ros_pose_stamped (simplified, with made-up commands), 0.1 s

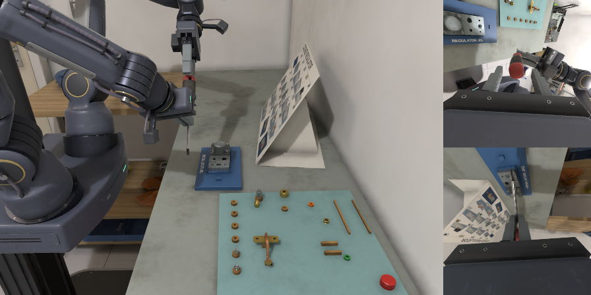R 388 -34 1036, 29 68 -68, -96 20 -20, 5. L 389 57 1118, 0 -70 -71, 0 -71 70, 55. Base. Camera 498 -761 1350, -4 88 -47, 100 2 -4
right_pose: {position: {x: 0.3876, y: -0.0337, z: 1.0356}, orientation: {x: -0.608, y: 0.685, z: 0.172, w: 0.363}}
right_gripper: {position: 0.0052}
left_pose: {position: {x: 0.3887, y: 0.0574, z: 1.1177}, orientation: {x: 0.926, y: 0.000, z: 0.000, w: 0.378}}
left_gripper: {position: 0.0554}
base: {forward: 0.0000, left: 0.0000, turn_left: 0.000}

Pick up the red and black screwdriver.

right_pose: {position: {x: 0.3876, y: -0.0339, z: 1.0358}, orientation: {x: -0.607, y: 0.685, z: 0.172, w: 0.363}}
right_gripper: {position: 0.0000}
left_pose: {position: {x: 0.3887, y: 0.0306, z: 1.0903}, orientation: {x: 0.926, y: 0.001, z: 0.000, w: 0.377}}
